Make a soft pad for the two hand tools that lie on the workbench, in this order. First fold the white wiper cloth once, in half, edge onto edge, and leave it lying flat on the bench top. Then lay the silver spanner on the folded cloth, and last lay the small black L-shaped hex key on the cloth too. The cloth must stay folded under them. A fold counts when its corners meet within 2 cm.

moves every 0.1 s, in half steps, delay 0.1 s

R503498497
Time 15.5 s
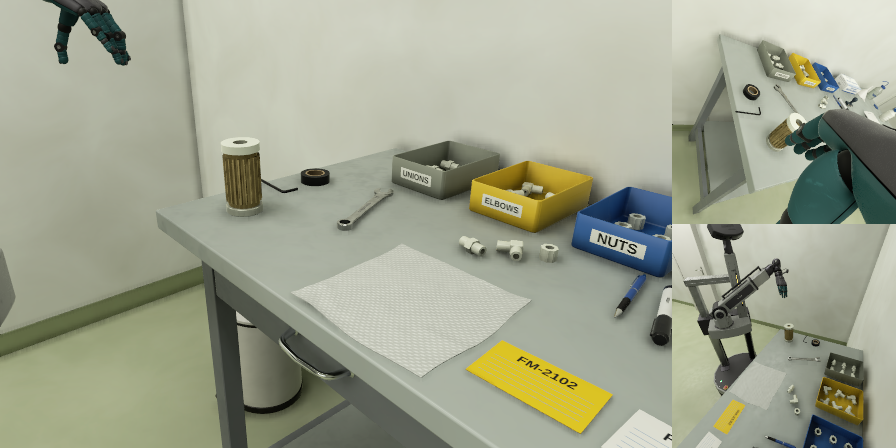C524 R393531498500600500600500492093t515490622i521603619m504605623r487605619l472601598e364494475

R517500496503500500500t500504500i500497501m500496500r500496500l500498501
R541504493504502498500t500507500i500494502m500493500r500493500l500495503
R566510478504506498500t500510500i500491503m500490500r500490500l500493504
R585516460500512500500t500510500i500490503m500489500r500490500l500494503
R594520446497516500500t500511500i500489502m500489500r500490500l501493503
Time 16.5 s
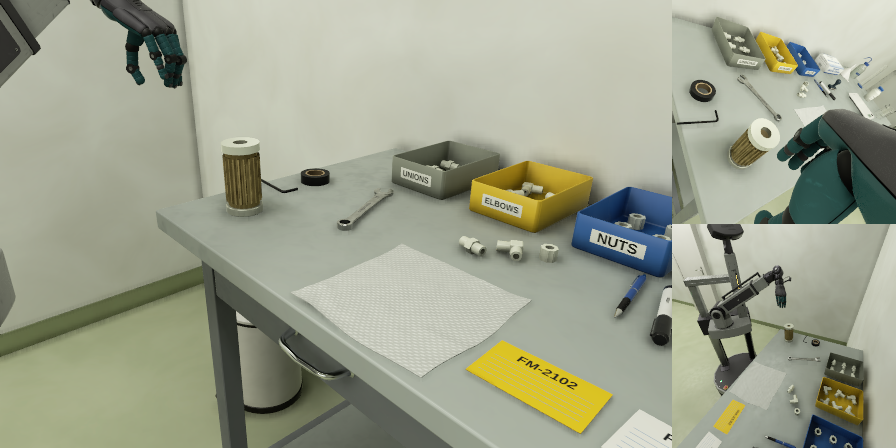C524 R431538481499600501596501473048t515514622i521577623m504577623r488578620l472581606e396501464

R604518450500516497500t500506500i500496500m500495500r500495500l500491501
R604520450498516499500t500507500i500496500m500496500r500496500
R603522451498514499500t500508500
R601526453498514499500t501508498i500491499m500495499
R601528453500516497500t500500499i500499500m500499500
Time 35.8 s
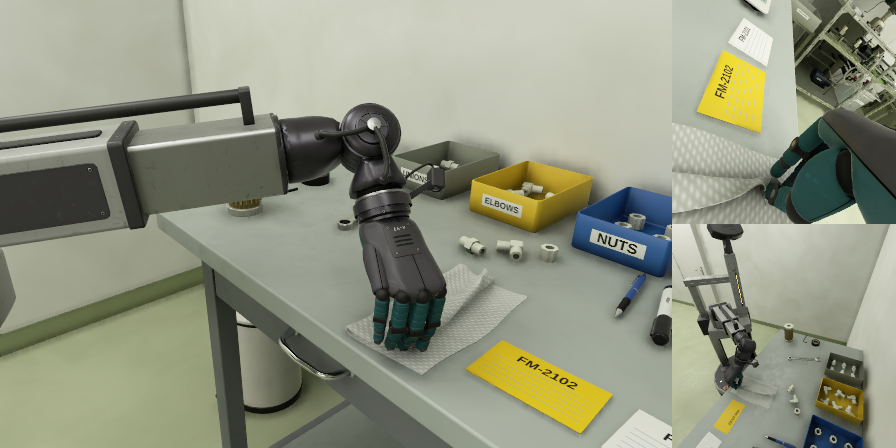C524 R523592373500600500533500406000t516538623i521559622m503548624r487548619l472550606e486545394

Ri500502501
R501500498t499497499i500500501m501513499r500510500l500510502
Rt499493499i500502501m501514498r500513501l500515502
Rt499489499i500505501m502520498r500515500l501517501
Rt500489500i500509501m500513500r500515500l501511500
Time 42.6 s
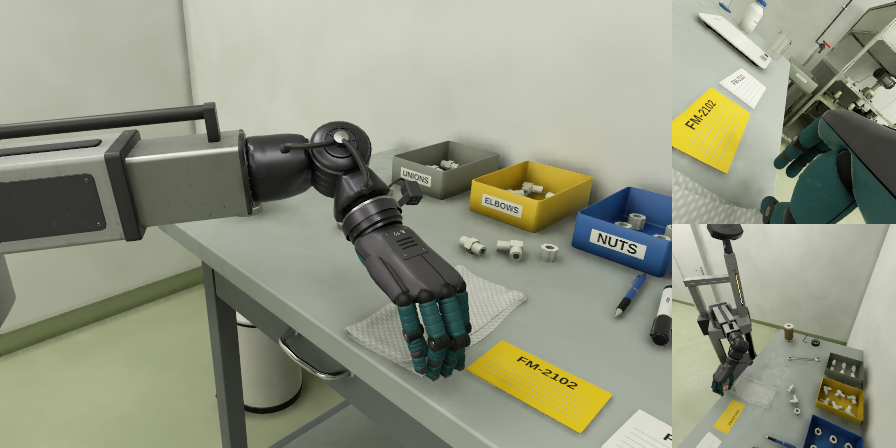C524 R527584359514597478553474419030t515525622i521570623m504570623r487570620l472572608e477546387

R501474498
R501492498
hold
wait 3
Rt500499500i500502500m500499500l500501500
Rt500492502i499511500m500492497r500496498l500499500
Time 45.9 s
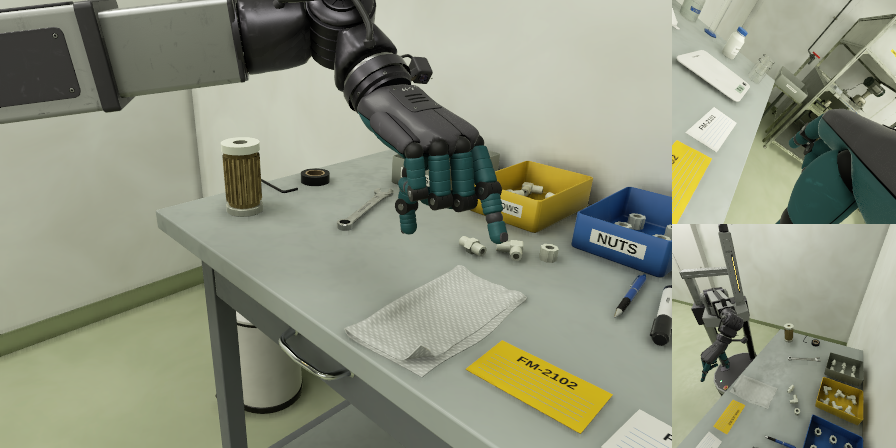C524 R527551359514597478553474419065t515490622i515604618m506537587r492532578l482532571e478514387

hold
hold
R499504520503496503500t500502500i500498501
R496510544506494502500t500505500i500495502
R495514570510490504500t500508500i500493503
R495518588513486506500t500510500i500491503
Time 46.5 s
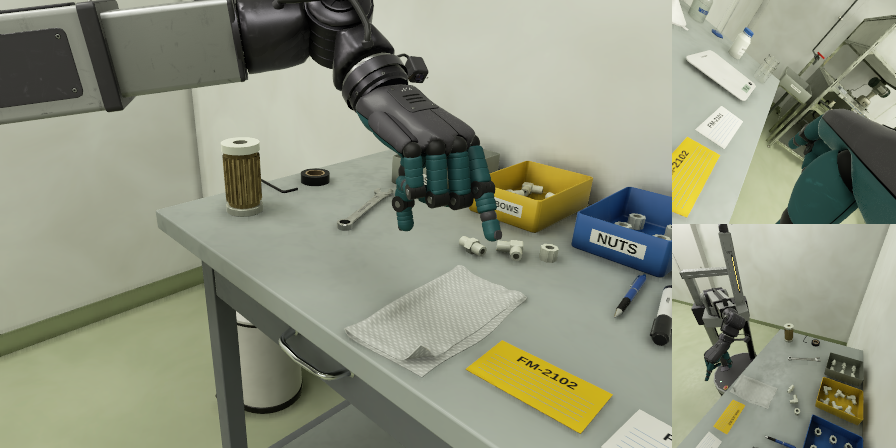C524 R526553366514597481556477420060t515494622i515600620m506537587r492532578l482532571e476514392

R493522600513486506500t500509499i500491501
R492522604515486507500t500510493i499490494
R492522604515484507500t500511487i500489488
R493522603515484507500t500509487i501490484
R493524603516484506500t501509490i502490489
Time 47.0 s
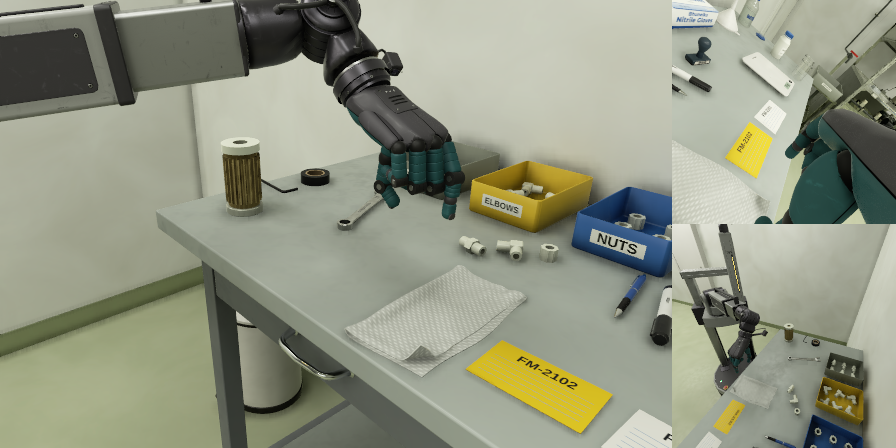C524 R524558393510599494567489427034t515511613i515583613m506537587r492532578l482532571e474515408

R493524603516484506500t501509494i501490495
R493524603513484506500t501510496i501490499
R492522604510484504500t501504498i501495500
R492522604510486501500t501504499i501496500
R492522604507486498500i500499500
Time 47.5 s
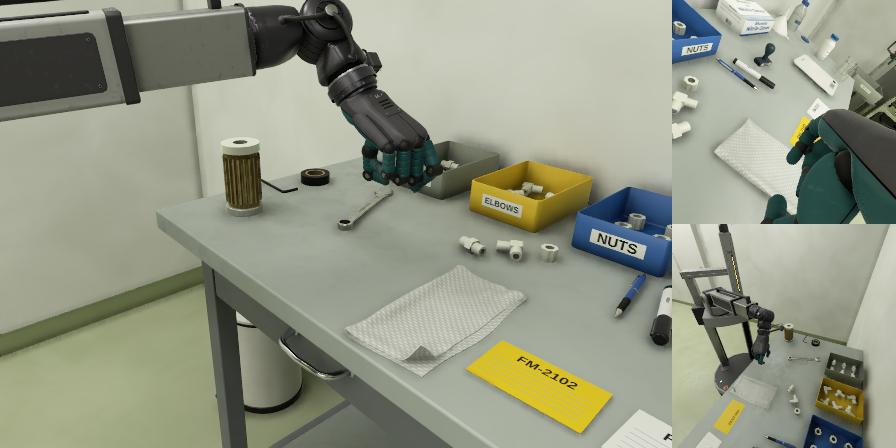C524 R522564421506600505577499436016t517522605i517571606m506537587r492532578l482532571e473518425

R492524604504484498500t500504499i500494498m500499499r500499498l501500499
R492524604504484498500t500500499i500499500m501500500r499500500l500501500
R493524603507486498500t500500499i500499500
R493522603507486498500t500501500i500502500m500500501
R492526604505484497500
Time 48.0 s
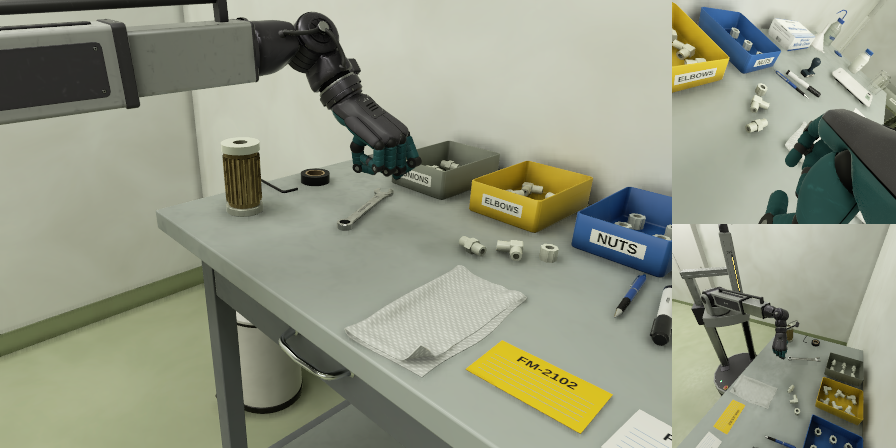C524 R520571449507599510584500446013t517525603i518568605m507536587r491532578l481533571e470524444

R492530601504484498500l501500500
R492538591504488498500r501500500
R494548577
R496558565503496500500
R497562556
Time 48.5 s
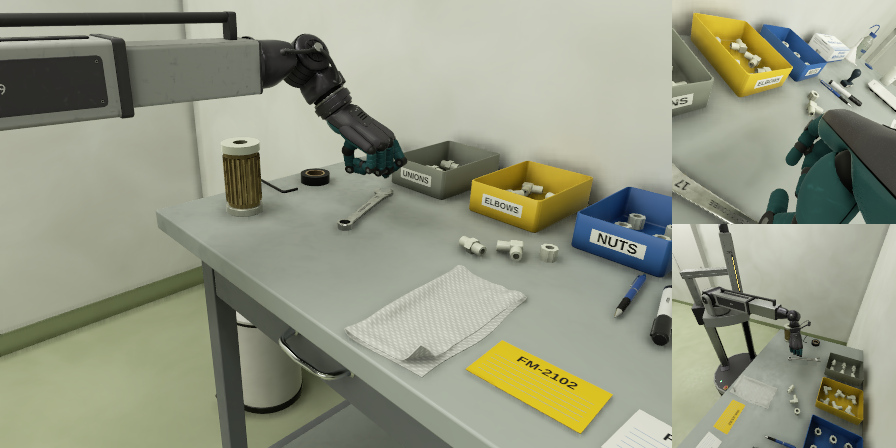C524 R518579472507599513589499455011t517526604i518569605m506536587r492532579l482533570e469531459

R497556543
R498542530
R500522513
hold
hold
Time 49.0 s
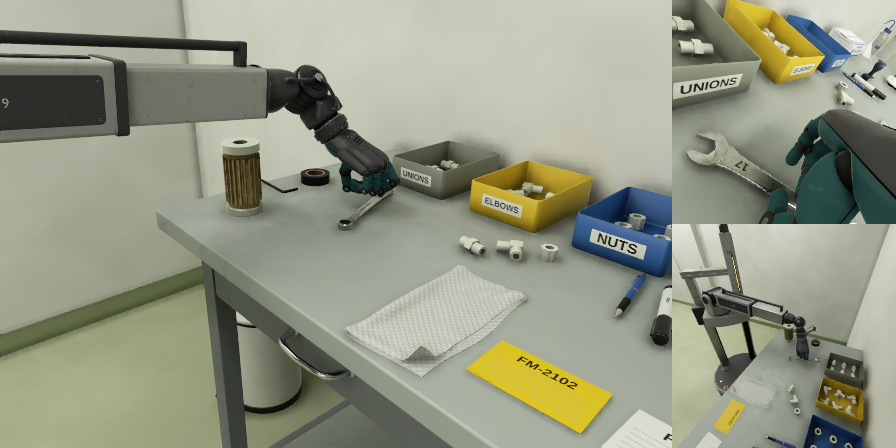C524 R518592483507599513590500456011t517526604i518569605m506536587r492532579l482533570e469541468

R501498498
hold
hold
hold
R501498498
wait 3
R503514500
R502530501
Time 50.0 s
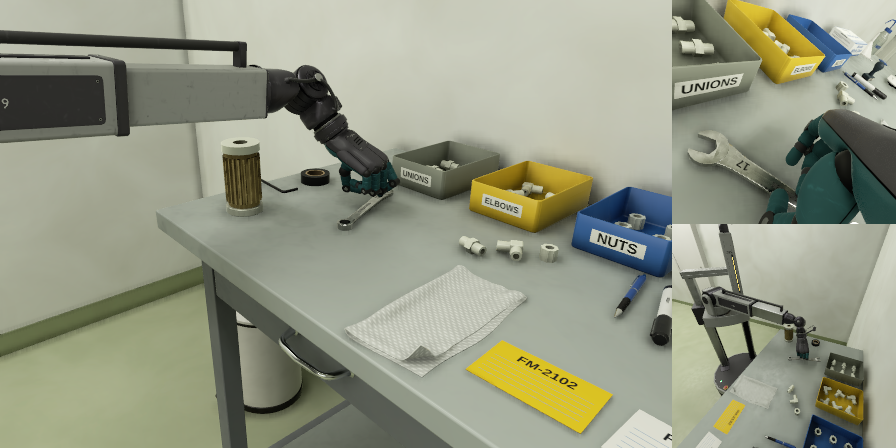C524 R517592483507599514590500456011t517526604i518569605m506536587r492532579l482533570e469541468

R502534501
R501528498
R503518497
hold
Ri499501501
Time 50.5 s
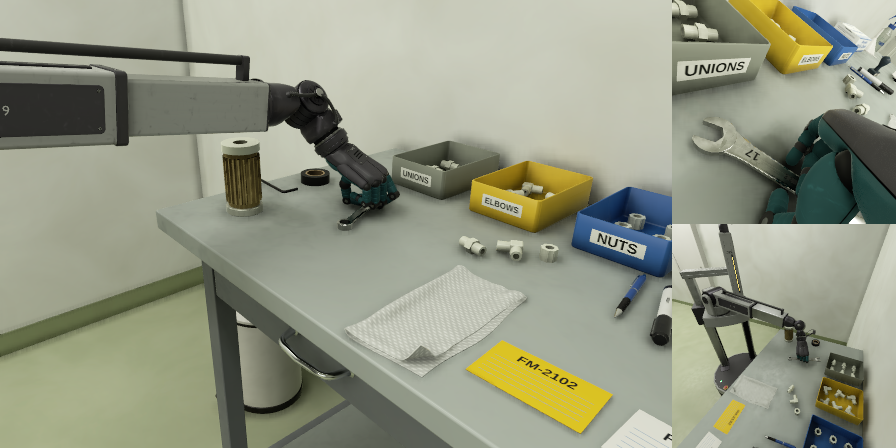C524 R518598483507599514590500456011t517526604i518569604m506536587r492532579l482533570e469547468

hold
R501504498t500501501i499500502
R501500498i499501501
R503498497t501508498i501493498m500499497r500499497l501499498
R503498497t502516494i503485493m500498496r500499496l501499496
Rt502518492i504482491m500498496r500499496l502499496
Rt500495502i499504503m500501502r499500502l500501502
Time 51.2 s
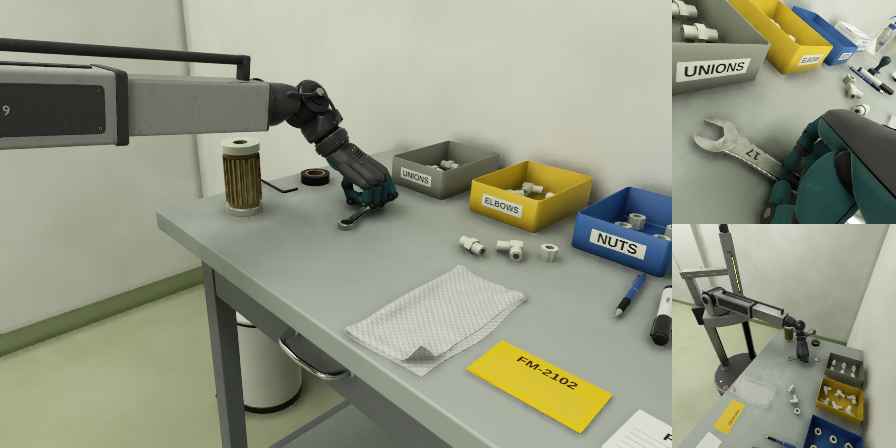C524 R518598483507599514590500456000t519534602i520561602m506534584r492531575l483531567e469546468

Ri497506504r499501503l500501502
Rt498493502i495508504m500502503
Rt499498501i498502502l500500502
Rt500504500i500499500l500500502
Ri500499499
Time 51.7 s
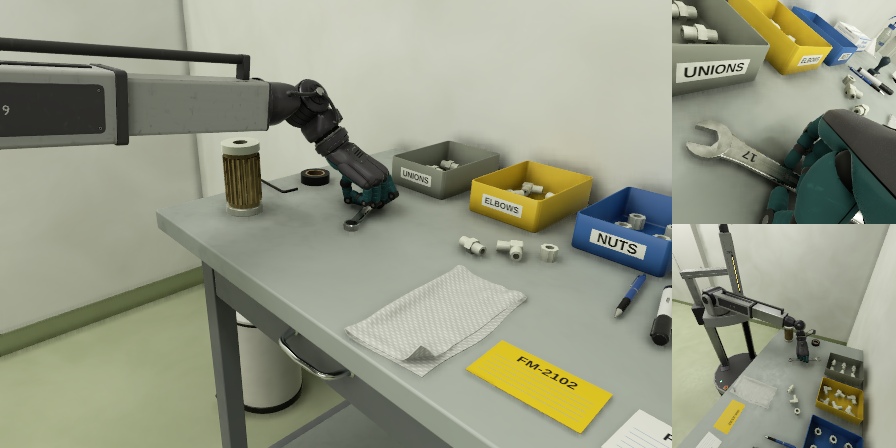C524 R518597483507599514590500456007t517530604i518566606m506536587r491532579l482532570e469546468

Rt500505499
Rt500503500
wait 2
Rt500498499i500498499r500499499
Rt501500498i501496498m500499497r500499496l501500498
Rt500502498i501495498m500498496l501500497
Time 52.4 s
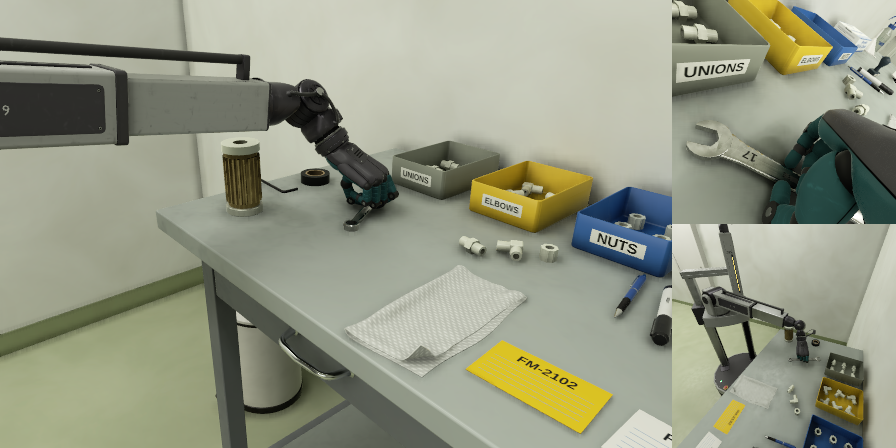C524 R518598483507599514590500456002t518534603i518564604m506536586r491531578l482532570e469546468

Rt500503499i501495499m500498496r501499496l501499496
Rm500499496r501499496
Rt500504499r500499496l501500497
Rt500505498i500496499m500499497r500499496l501500498
Ri500497499
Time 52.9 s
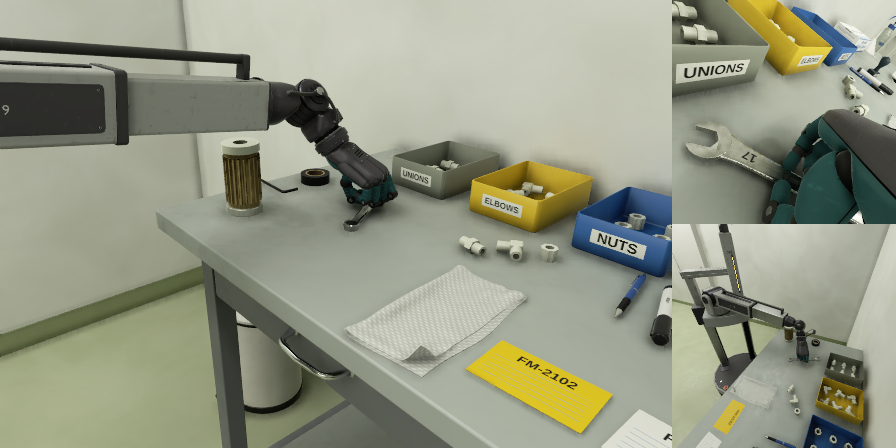C524 R518597483507599514590500456000t518535604i519561604m507534580r492530572l483531564e469546468

Rt500504498i500496498m500500499
Rt501505498m500500499r500500498
hold
Rt500501500i500499500r500500499
Rt500499500i500501500m500500501r500500501
hold
Rt500498500i500502500
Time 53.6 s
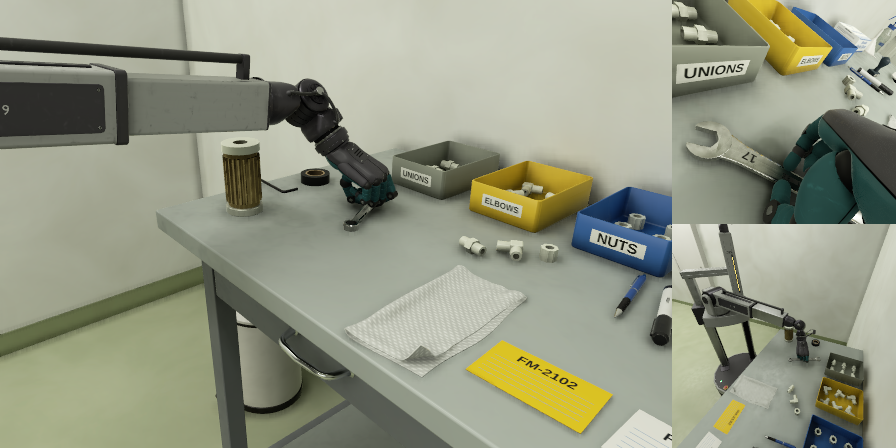C524 R518597483507599514590500456000t518535604i519561604m507534579r492530572l483531563e469546468

hold
Rt500497500i499504501r500500499
Rt500493501i499508502m500501502r500500501l500500502
Ri499508502m500501503r499501503
Ri499504501m500501503l499501504
Rm500501503r500501503l499501504
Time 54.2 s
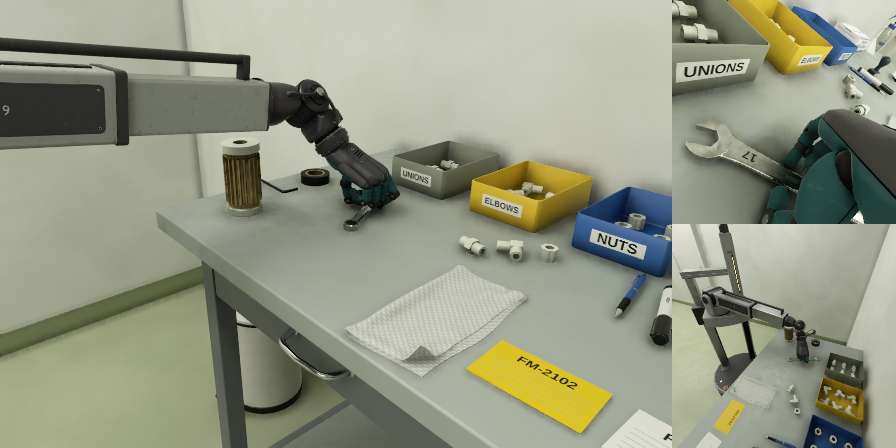C524 R518598483507599514590500456009t518527604i518569605m507534581r492530574l483531565e469546468

Rt500500499i500499500m500501503r500501502
Rm500501503r500500502l500501502
Rm500501503r500500501l500501502
R501496498
R501476496
R502454494
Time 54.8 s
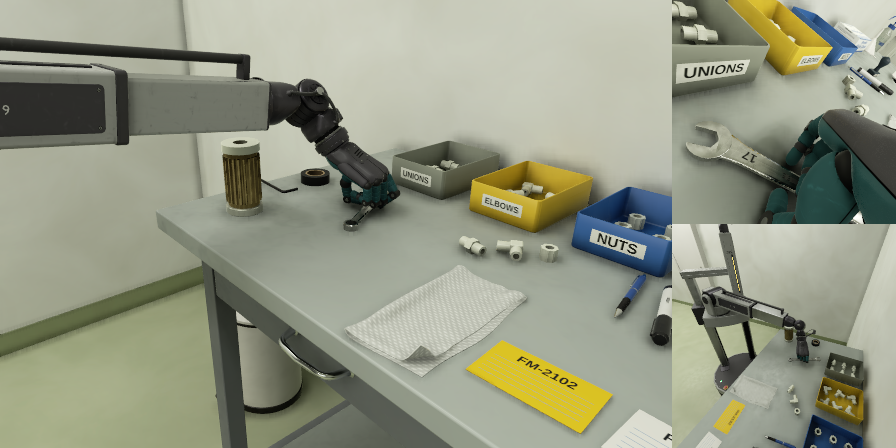C524 R518597483507599514590500456011t518526604i518570605m507536587r492531578l482532570e469546468

R502440489
R503436481500502500500
R503442457499512502500
R505454433499522502500
R509472410497528503500
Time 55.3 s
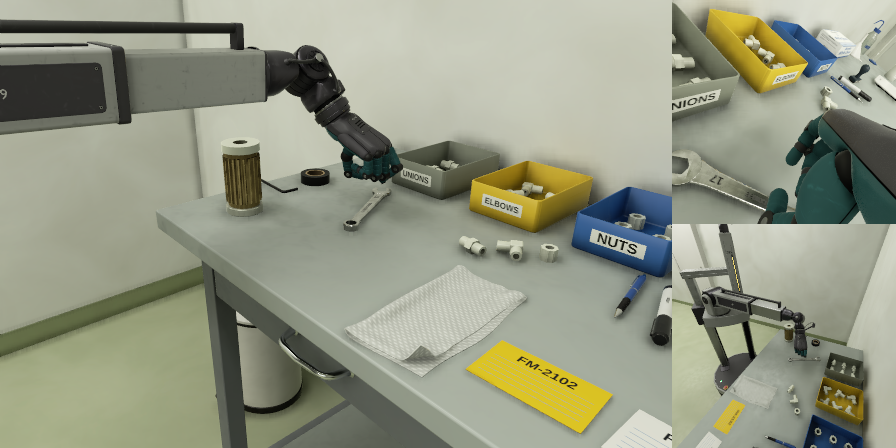C524 R518582477507599513587500451011t518526604i518570605m507536587r492531578l482533570e469534465

R510486397496532505500
R509492389495534503500
R507494387495534503500
R507494387495534503500
R510494387495534503500
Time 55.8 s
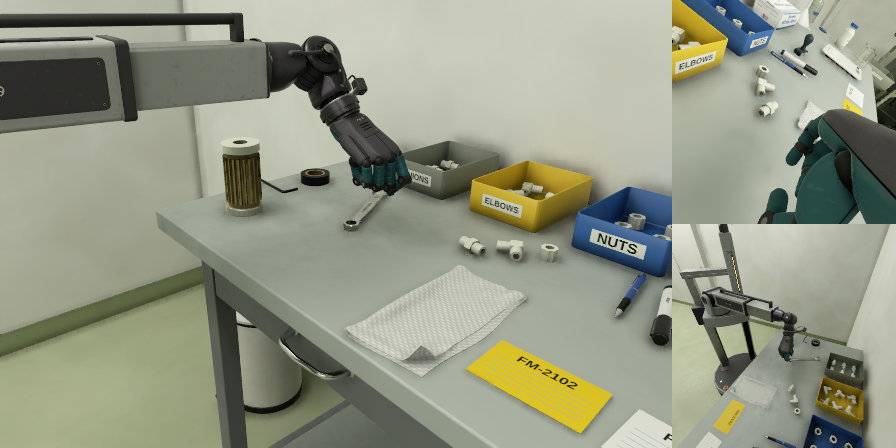C524 R520578447508599508567500426011t518526604i518569605m507536587r492531578l482533570e474529447

R510496387496534505500
R509500389496536505500
R509506389496538505500
R509508389495538506500
R510510387496538507500
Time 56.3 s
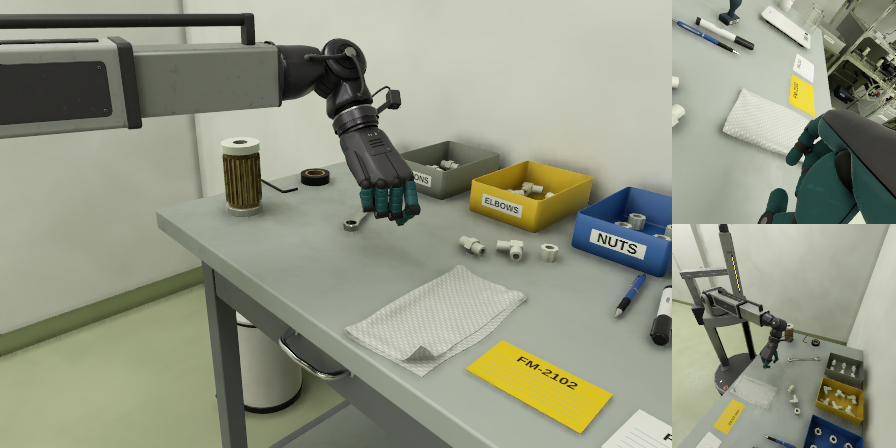C524 R521579418505600503540501408011t518526604i518569605m507536587r492531578l482533570e481529429

R510512387498540506500
R510514387498540506500
R508516390498538506500
R507524397498530506500
R508534409497522503500
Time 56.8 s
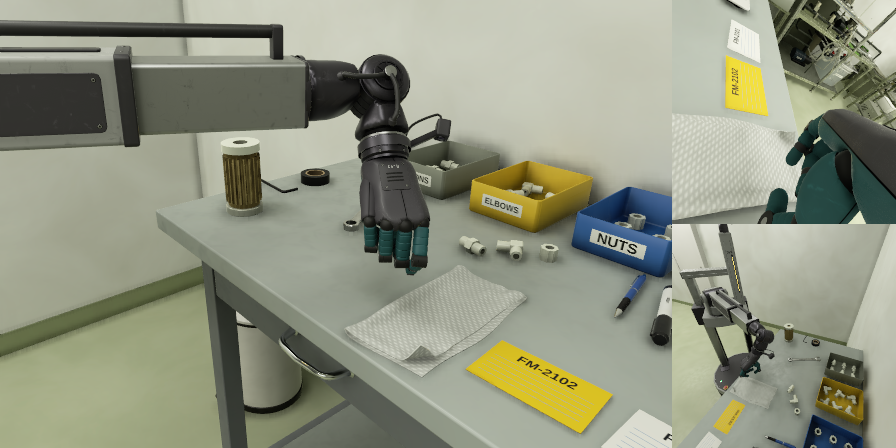C524 R523583389501600501508501400011t518526604i518569605m507536587r492531578l482533570e492532409

R506536431
R504530453499504502500
R501518474
hold
hold
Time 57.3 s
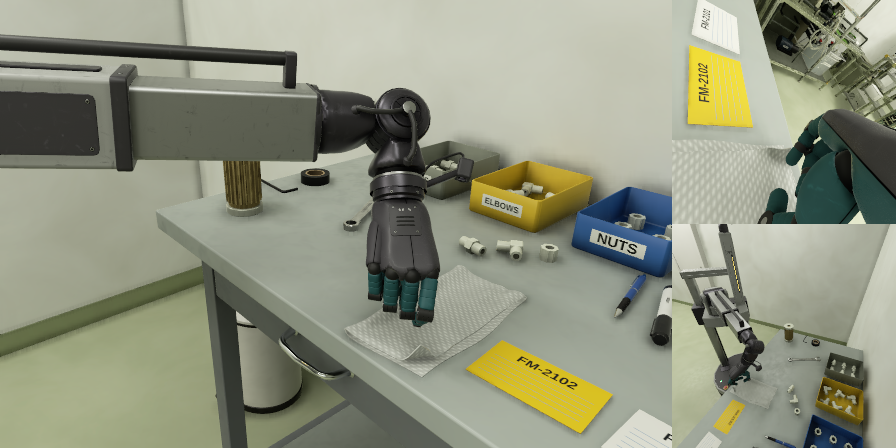C524 R523589379500600500503500400011t518526604i518569605m507536587r492531578l482533570e495538401

R501500498
R501504498t500501500i500498500
R500518497t500505501i501495500
R498532493
R497534485t500504500i501495499
R500526476i500495499
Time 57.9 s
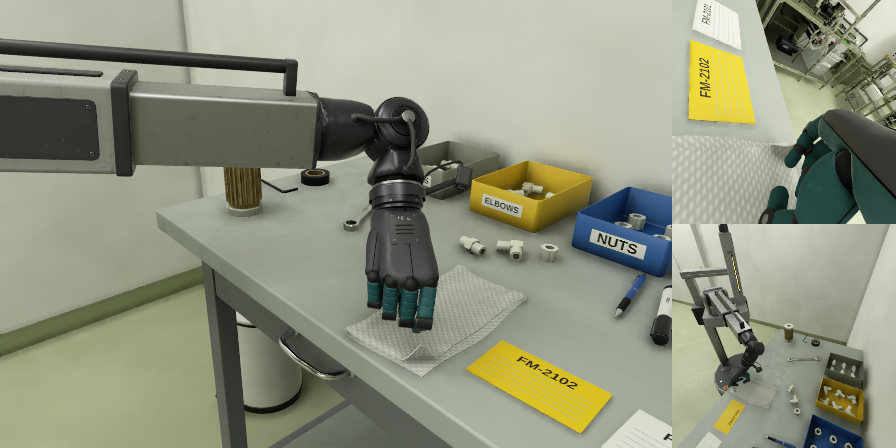C524 R523593378500600500503500400005t518530604i518565605m507536587r492531578l482533570e494542400

R501514469
R502508464t500502500
R502504467t500503500
R502504470t500501500i500499500
R500510479t500502498i501495498m500500498r500500498l501500500
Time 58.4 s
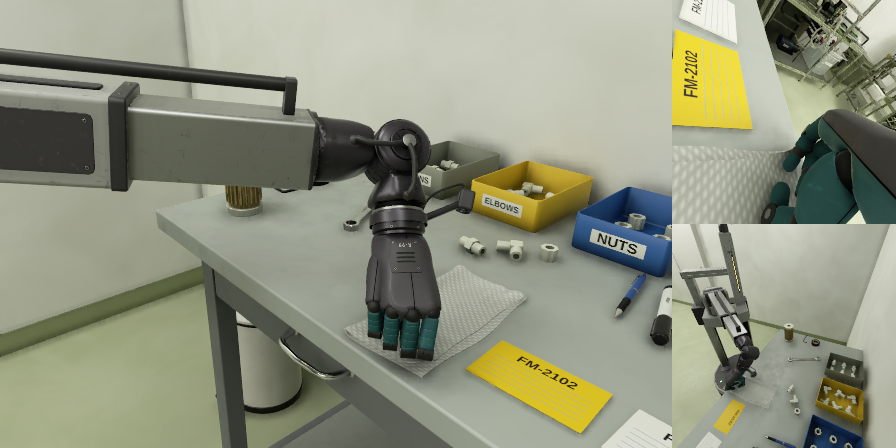C524 R523596370500600500503500400000t518534604i518561604m507536587r492531578l482533570e494544393

R501514490t499500500i500501500m499500500r499500500l501500501
R501510496t500501500i500501500
Ri499503502l500500501
Rt500500501i499503502
Ri499504503r500500499
Rt500500502i499505503
hold
Ri499505503
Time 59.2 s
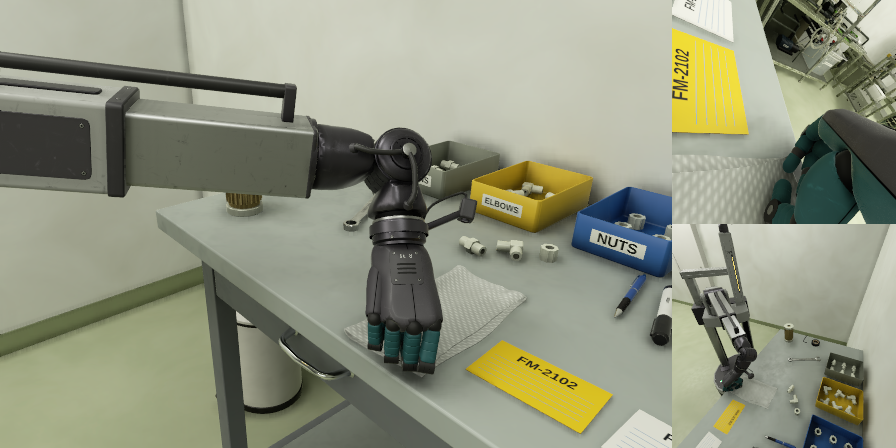C524 R523598369500600500503500400000t517536604i519560603m506536587r491531578l481532570e494546392

Ri499505503
Rt500499501
Ri498505503
R501504498
R501498498t500498502i498505504
R501488498i499505504
R502472501t500499501
R502460507t500500499i500501500
R501458508i500497498
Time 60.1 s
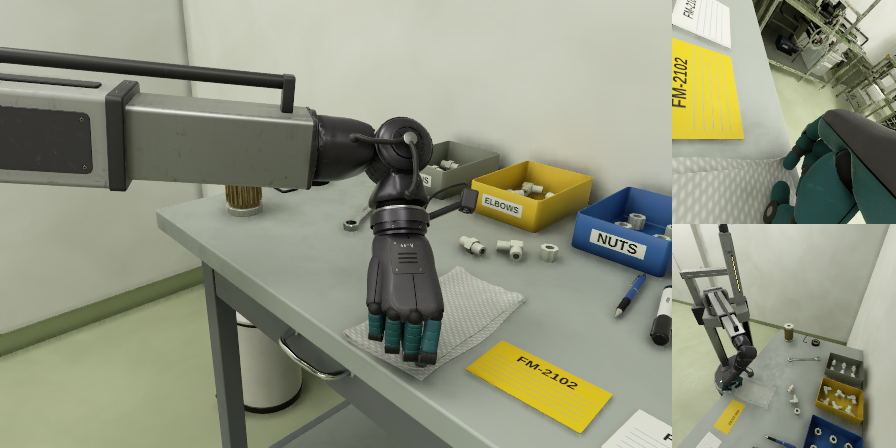C524 R523593369500600500503500400001t517534605i518565607m506536587r491531578l481532570e494541393

R501462508t500501499
R500476503i500497498
hold
R501500498i500499499
hold
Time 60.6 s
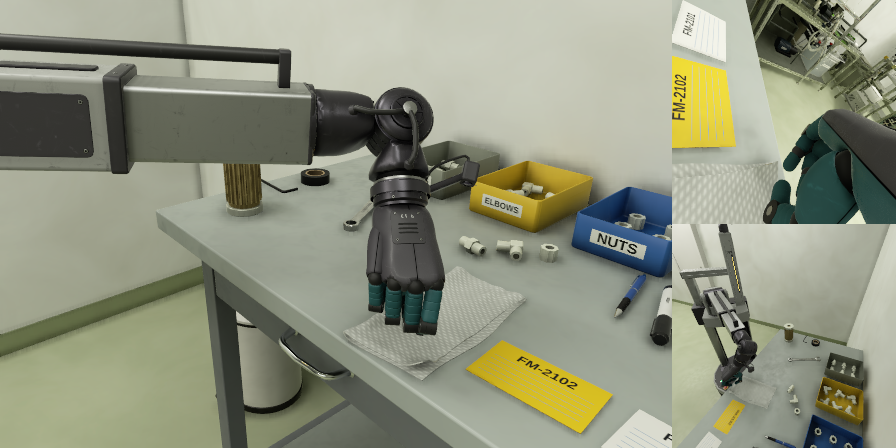C524 R523587371500600500503500400000t517535604i518561605m506536587r491531578l481532570e494537394

hold
Ri500499500
R501496508500496500500t500495500i499503500
R499492528500490497500t500492500i499507501
R497486556500484497500t500491501i499508501
R496480578500476497500
R495476591503472497500t500498500
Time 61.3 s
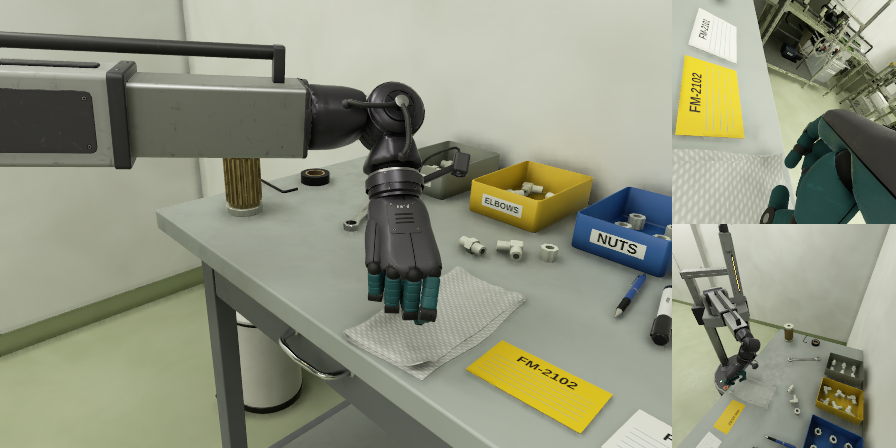C524 R523586377501600500510500400008t517528604i518567605m506536587r491531578l481532570e491535399

R495474594503472497500
R496478581503476497500t500500499
R497484561503480497500
R500490537501488498500
R501496514
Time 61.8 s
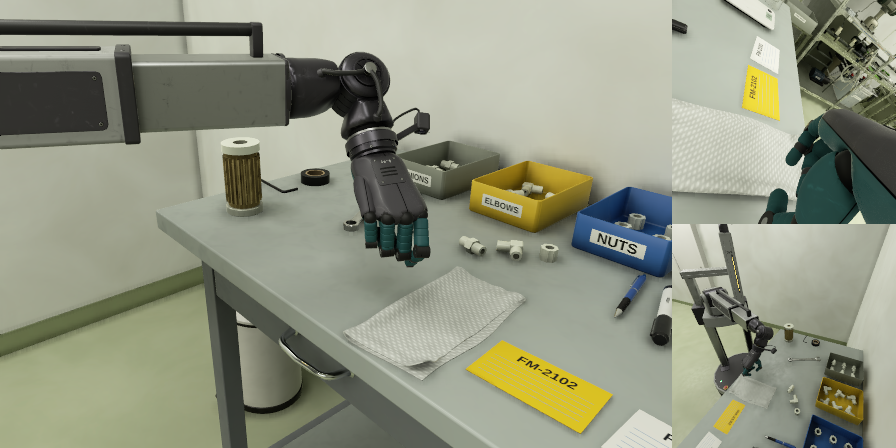C524 R522580400504600501533500406011t517526604i517569606m506536587r491531578l481532570e484530416

R500500503500498500500
R500500497
hold
R501500508501496498500
R499502531501490498500
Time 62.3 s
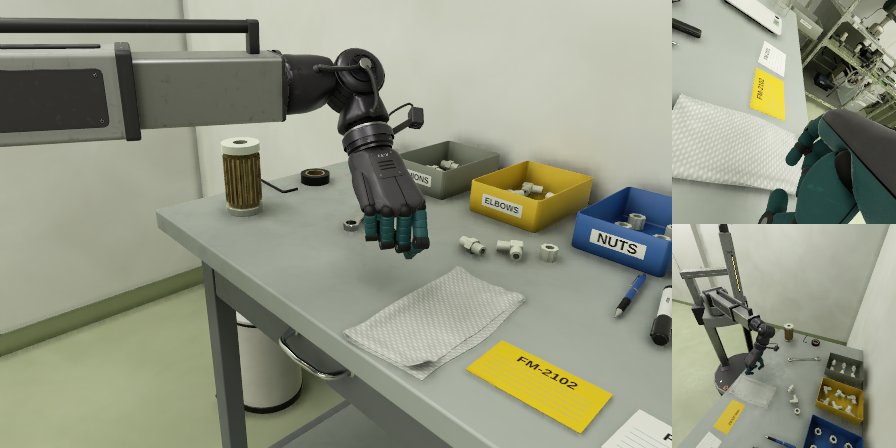C524 R522579401504600501534499406011t518526604i517569606m506536587r491531578l481532570e483530417

R498502557501482498500
R496502578503474497500
R495502594504468495500
R495502601504464495500
R496504602504464495500
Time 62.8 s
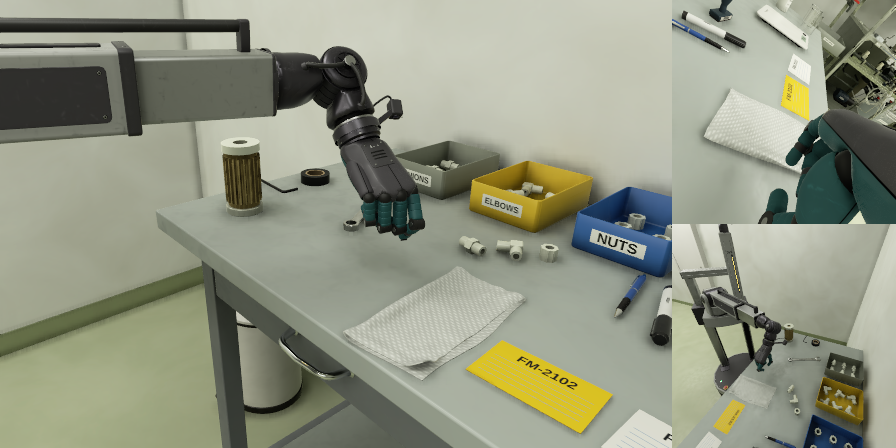C524 R521580420506600503553499416011t517526604i517569606m506536587r491531578l481532570e477531430

R496504602505464497500
R495504604505464497500
R495502604505464497500
R495502604505464497500
R496502602507464498500
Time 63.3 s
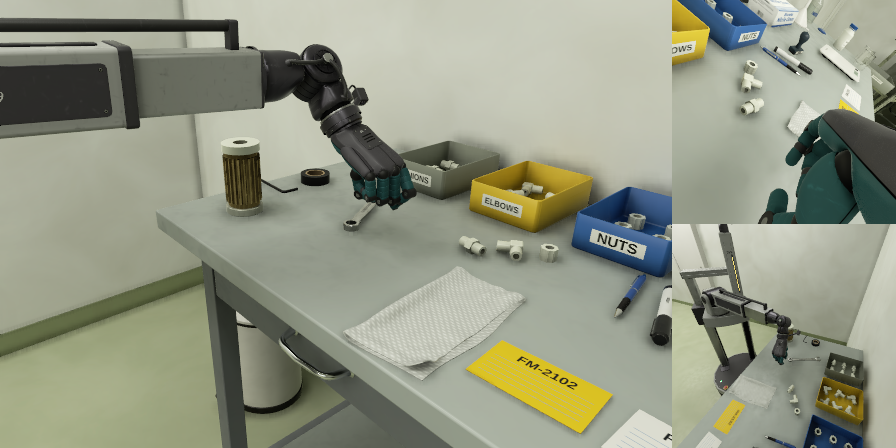C524 R520581448507599508578499437011t517526604i517569606m506536587r491531578l481532570e471532446

R496506602507464498500
R496512600505464497500
R497522592504470498500
R497536582504482498500
R498540564503492500500
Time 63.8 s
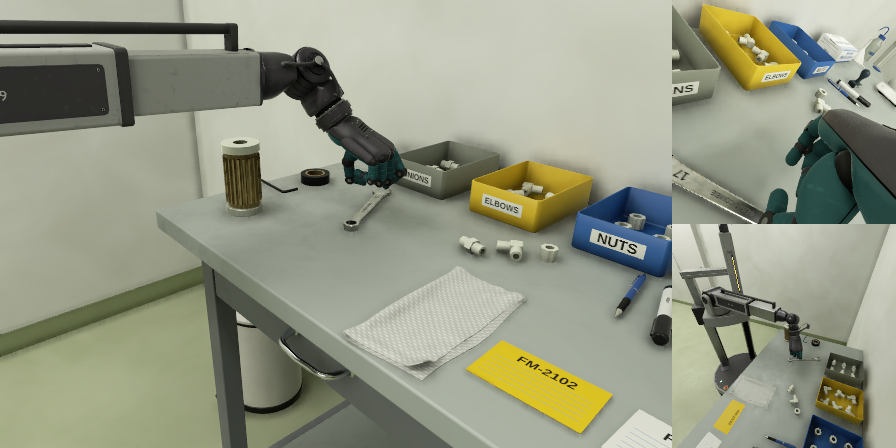C524 R518584474506599513592500462011t517526604i517569606m506536587r491531578l481532570e469536460

R497538543
R500526524
R502514510
hold
hold
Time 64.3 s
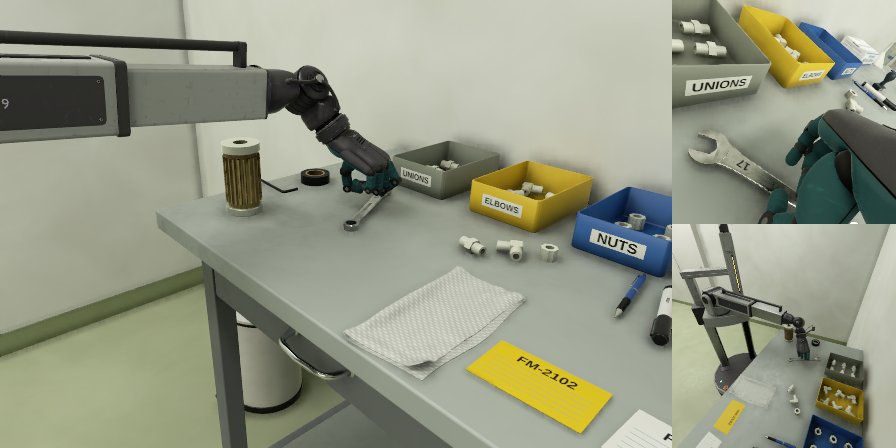C524 R518592483506599514593500464011t517526604i517569606m506536587r491531578l481532570e469541466

hold
R501514498
R501528498
R501534498
R503528497
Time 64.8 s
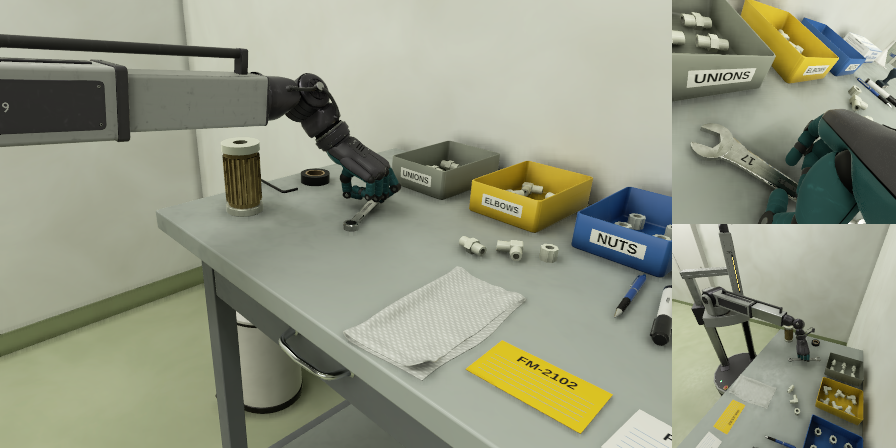C524 R518595483506599514593500464011t517526604i517569606m506536587r491531578l481532570e469544466

R503516497
R501506498
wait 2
R501500498t500503500i500498500
R501496498t501507498i501494498m501500498r501500498l501500499
Rt501513495i502487494m501498496r501499496l502499496
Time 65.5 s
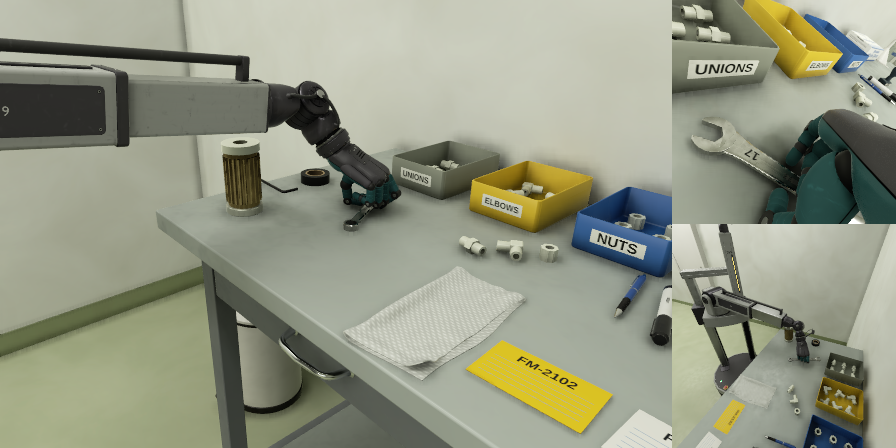C524 R518598483506599514593500464007t518529603i518567604m506536586r491531578l481532570e469546466

R503496497t501517493i503483491m501498496
Rt499496501i499504503m500501502r500500501l500501502
Rt499494502i499506504m499501503l500501502
Rt499495501i499501502m499502503l500501503
Rt501501500i501495499m500500499r500500498l501500500
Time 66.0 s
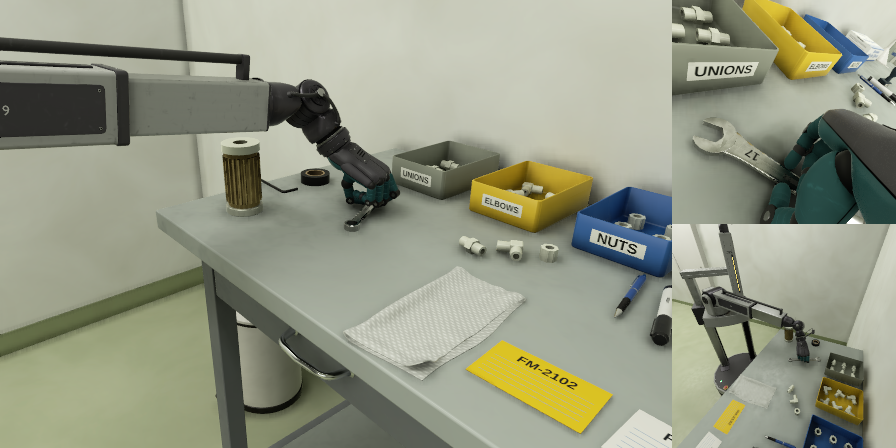C524 R518597483506599514593500464006t517529603i518565605m506536586r492531578l482532569e469546466

Rt501505499i501493497m500499496r500499496l501499497
Ri501495498m500498496
Rt500503500i501497499m500498496r500499496l501499497
Rt500504499i501497499m500499496r500499496l501500498
Rt500505499i501496499m500499496r500499496l501500497
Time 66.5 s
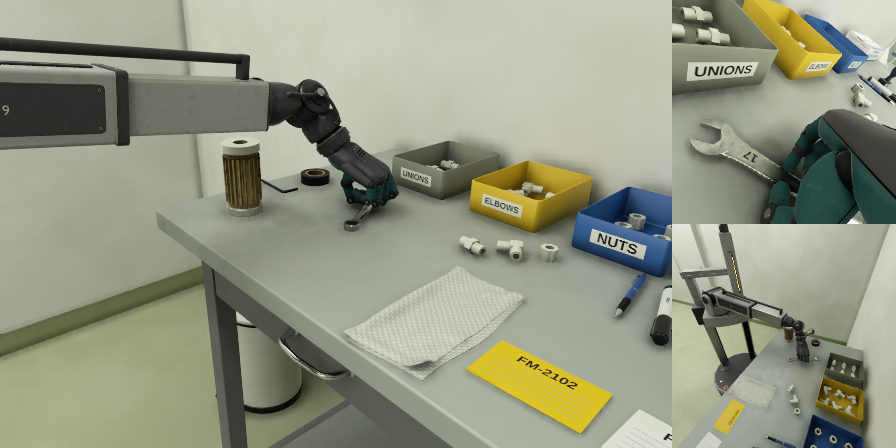C524 R518597483506599514593500464000t518533604i519560603m506534581r492530573l483531565e469546466

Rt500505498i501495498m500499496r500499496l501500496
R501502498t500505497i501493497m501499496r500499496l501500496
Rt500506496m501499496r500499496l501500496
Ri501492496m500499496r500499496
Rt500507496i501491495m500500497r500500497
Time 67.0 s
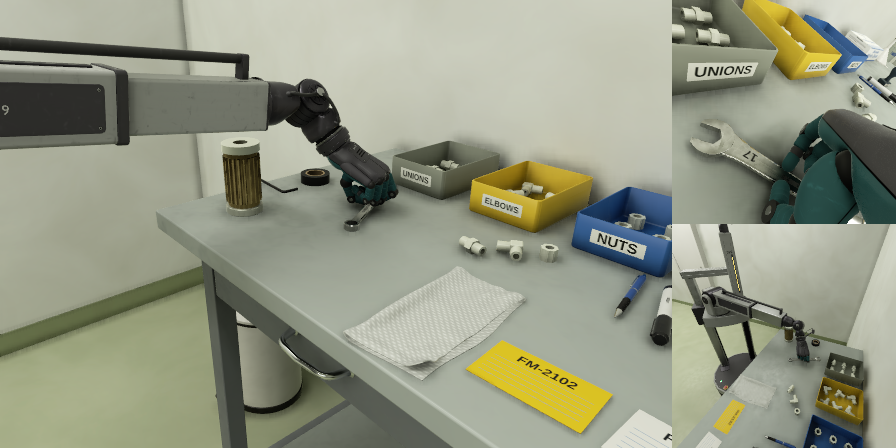C524 R518597483506599514593500464000t519534604i520560604m507532574r492528568l483531559e469546466

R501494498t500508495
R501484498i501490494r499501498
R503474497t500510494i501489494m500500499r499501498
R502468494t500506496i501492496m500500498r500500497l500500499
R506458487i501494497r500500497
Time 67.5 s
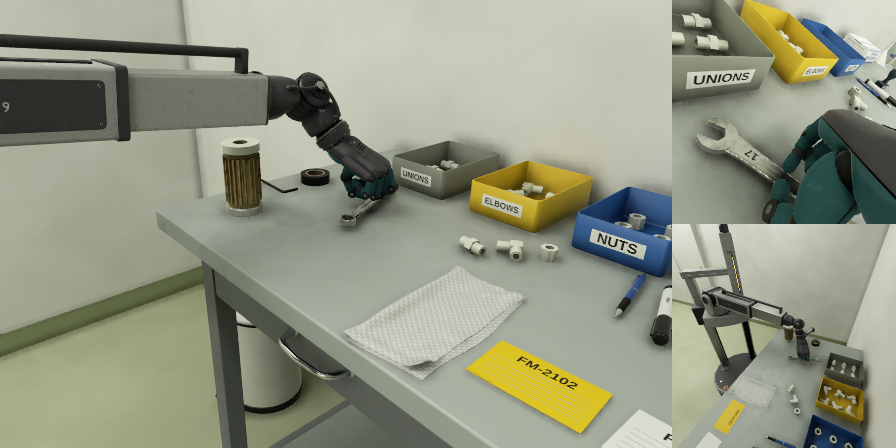C524 R518592483506599514593500464000t518540601i520552600m507533572r492529566l483531558e469542466

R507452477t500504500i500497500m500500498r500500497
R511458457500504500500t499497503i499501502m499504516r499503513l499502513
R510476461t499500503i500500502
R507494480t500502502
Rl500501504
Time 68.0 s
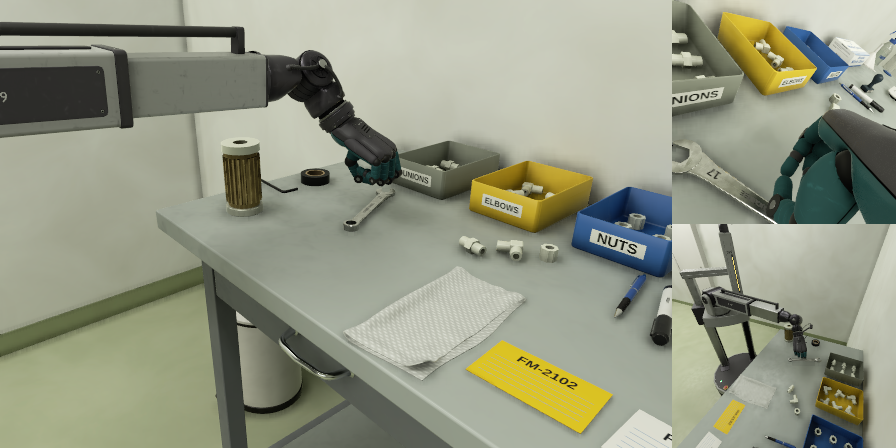C524 R520584476506599514593500462000t518540604i520553603m506536586r491531578l482532569e470535460

Rt500504500
Rt500500499i500498499
Rt500498499i500500499
Rt500493500i499507501
Rt499490499i498514502
Rt500489501i498515503
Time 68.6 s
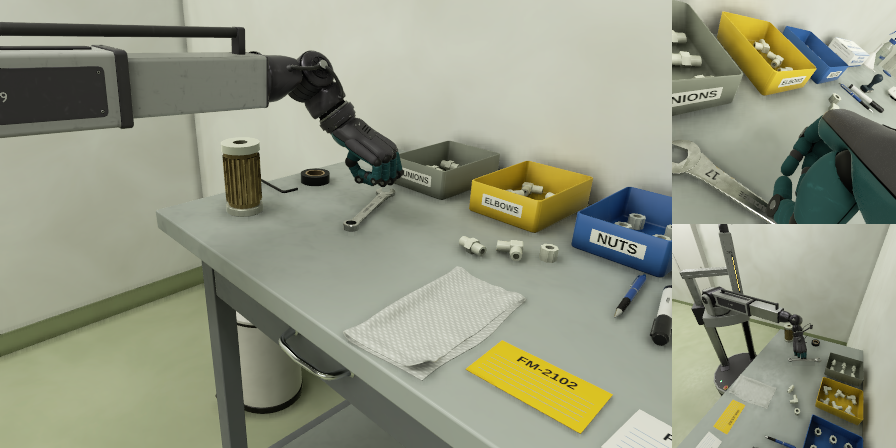C524 R520585476506599514593500462000t517535604i519560604m506537587r491532578l482532570e470535460

Rt500491502i498509501
Rt500494501
Rt500497499
hold
hold
hold
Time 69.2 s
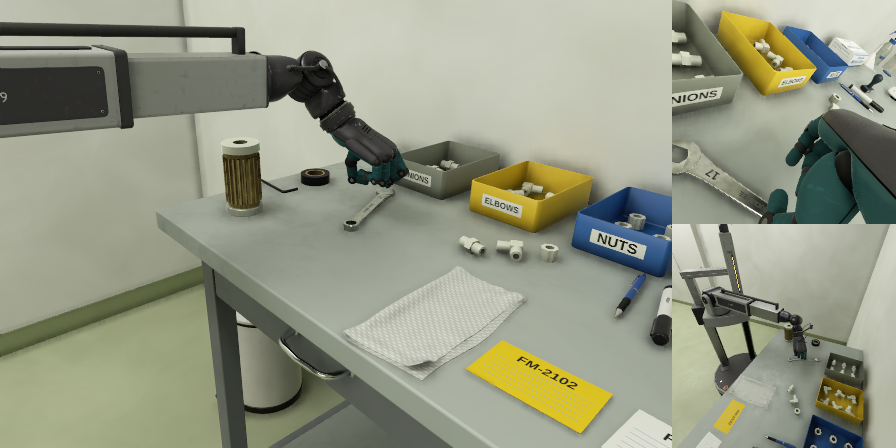C524 R520585476506599514593500462012t517526604i517569605m506537587r491532578l482532570e470535460

R500508506503500500500
R500520516504502498500
R498532524507504498500
R498536527508506497500
R499534520
R501532511
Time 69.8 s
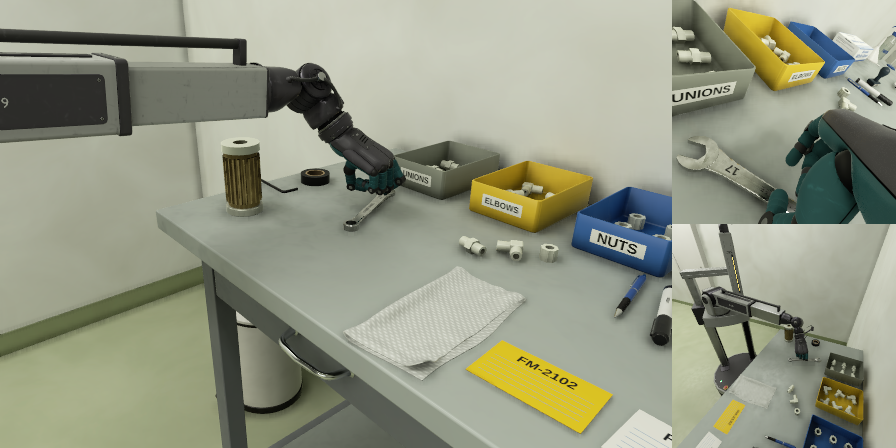C524 R520591482508598518591500459012t517526604i517569605m506537587r491532578l482532570e469542464

R502530504
R500530500
R500522497
R501510498
R501506498502500501500i500501501
